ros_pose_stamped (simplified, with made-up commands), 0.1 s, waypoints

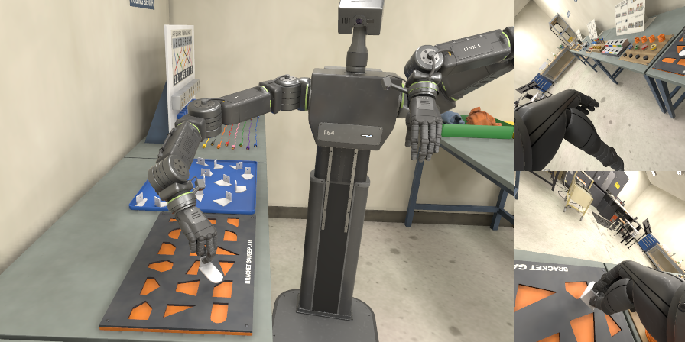R 630 -313 86, 0 6 -100, 57 82 5, 0, tips 13 33 104, 20 45 106, 6 44 105, -9 36 47, -18 35 42. L 459 116 324, 0 0 -100, -100 0 0, 81, tips 13 10 103, 18 -89 104, 3 -90 105, -11 -90 102, -24 -88 86. Base. Camera 1340 -87 571, -92 -15 -35, -18 98 4
right_pose: {position: {x: 0.6300, y: -0.3131, z: 0.0865}, orientation: {x: -0.297, y: -0.954, z: -0.030, w: 0.008}}
right_gripper: {position: 0.0000}
right_thumb: {thumb_x: 0.0130, thumb_y: 0.0333, thumb_z: 0.1042}
right_index: {index_x: 0.0199, index_y: 0.0452, index_z: 0.1058}
right_middle: {middle_x: 0.0055, middle_y: 0.0435, middle_z: 0.1055}
right_ring: {ring_x: -0.0088, ring_y: 0.0359, ring_z: 0.0466}
right_little: {little_x: -0.0183, little_y: 0.0349, little_z: 0.0424}
left_pose: {position: {x: 0.4592, y: 0.1164, z: 0.3241}, orientation: {x: 0.708, y: -0.706, z: -0.001, w: 0.001}}
left_gripper: {position: 0.0806}
left_thumb: {thumb_x: 0.0126, thumb_y: 0.0103, thumb_z: 0.1033}
left_index: {index_x: 0.0177, index_y: -0.0890, index_z: 0.1043}
left_middle: {middle_x: 0.0033, middle_y: -0.0895, middle_z: 0.1052}
left_ring: {ring_x: -0.0105, ring_y: -0.0901, ring_z: 0.1021}
left_little: {little_x: -0.0237, little_y: -0.0879, little_z: 0.0857}
base: {forward: 0.0000, left: 0.0000, turn_left: 0.000}

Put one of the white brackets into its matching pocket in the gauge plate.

right_pose: {position: {x: 0.6456, y: -0.3001, z: 0.0865}, orientation: {x: -0.433, y: -0.899, z: -0.059, w: 0.003}}
right_thumb: {thumb_x: 0.0131, thumb_y: 0.0453, thumb_z: 0.0999}
right_index: {index_x: 0.0188, index_y: 0.0400, index_z: 0.1040}
right_middle: {middle_x: 0.0044, middle_y: 0.0379, middle_z: 0.1023}
right_ring: {ring_x: -0.0090, ring_y: 0.0361, ring_z: 0.0463}
right_little: {little_x: -0.0177, little_y: 0.0340, little_z: 0.0431}
left_pose: {position: {x: 0.4594, y: 0.1168, z: 0.3241}, orientation: {x: 0.708, y: -0.706, z: 0.000, w: 0.001}}
base: {forward: 0.0001, left: -0.0001, turn_left: 0.001}
